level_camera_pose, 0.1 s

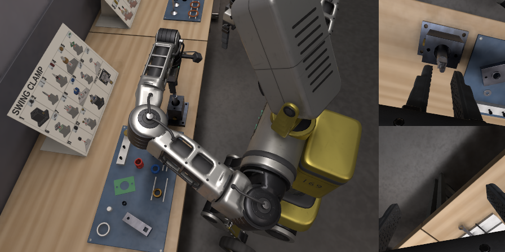R 150 664 765, 0 100 0, -65 0 -76, 110. L -74 721 580, 0 100 0, -14 0 -99, 25. Base. Camera 898, -2 87 50, 100 2 0
R538666441500600500435500424110 L482680395500600500486500401025 B500500500

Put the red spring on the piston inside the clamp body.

L480679392500600500486500401028
